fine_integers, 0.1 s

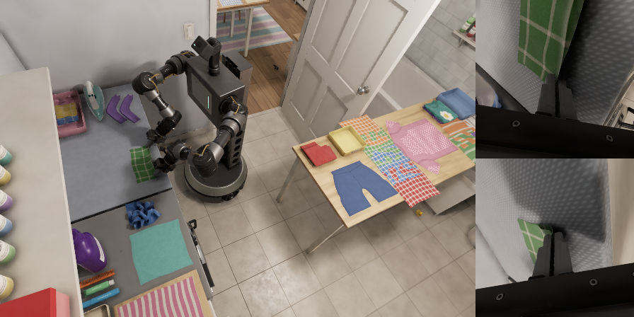R 509 -26 859, 65 -17 -75, -72 19 -67, 2. L 563 180 860, 64 -17 -75, -72 18 -67, 2. Base. Camera 758 1024 2238, -40 -40 -83, -80 59 9
50892,-2638,85930,-15826,20445,-7803,221,56343,17997,85951,-15860,20451,-7815,219,0,0,0

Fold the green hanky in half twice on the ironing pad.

50900,-2633,85927,-15821,20441,-7810,1621,56328,17996,85949,-15857,20450,-7822,306,2,0,-3
